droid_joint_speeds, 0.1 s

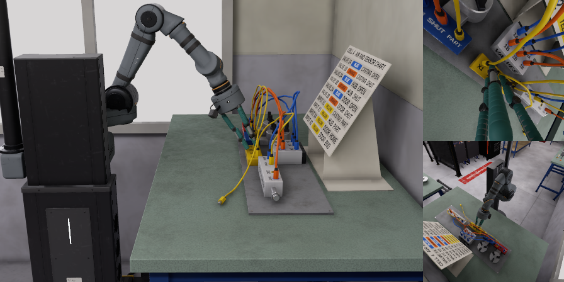R joints 52 45 17 120 -3 16 -100, 107 -563 919, -5 -48 -88, -1 -88 48, 29. Torso joints 684. Base. Camera -1587 -400 1444, 96 -2 -29, -2 -100 -1

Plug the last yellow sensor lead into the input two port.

[0.01, -0.01, 0.00, 0.00, 0.01, 0.00, -0.01, 0.78, 0.000, 0.000, 0.000, 0.00]
